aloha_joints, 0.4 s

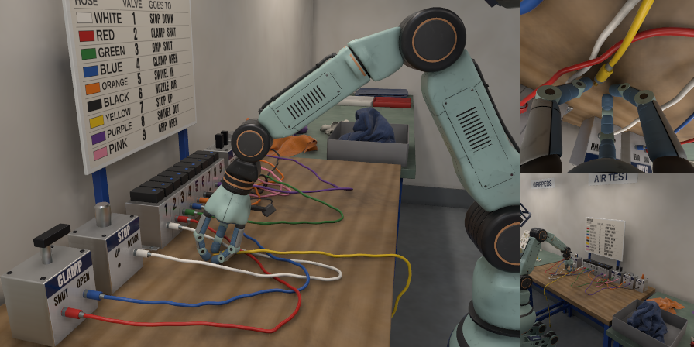R joints -10 8 106 0 33 -92, 519 96 18, 33 10 -94, -19 98 4, 21, tips 0 -34 147, 10 6 146, -8 5 147. Torso joints 73. Base. Camera 173 887 461, 28 -91 -30, -96 -29 -1
[-0.172, 0.131, 1.853, 0.008, 0.581, -1.599, 0.14, 0.000, -0.034, 0.147, 0.010, 0.006, 0.146, -0.008, 0.005, 0.147, 0.073, 0.000, 0.000, 0.000]

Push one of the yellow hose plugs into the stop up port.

[-0.159, 0.082, 1.928, 0.021, 0.556, -1.622, 0.14, 0.000, -0.034, 0.147, 0.009, 0.006, 0.146, -0.008, 0.005, 0.147, 0.073, 0.000, 0.000, 0.000]
